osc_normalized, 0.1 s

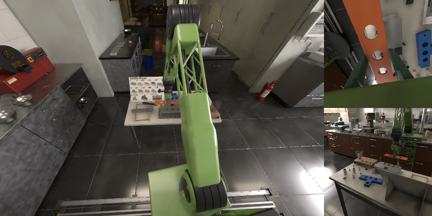R 784 -25 198, 0 0 -100, 99 -13 0, 55. Base. Camera 19 179 938, 68 -13 -72, -19 -98 0

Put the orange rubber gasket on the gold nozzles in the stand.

[-0.007, -0.120, -0.033, 0.000, 0.000, 0.000, 0.20, 0.000, 0.000, 0.000]
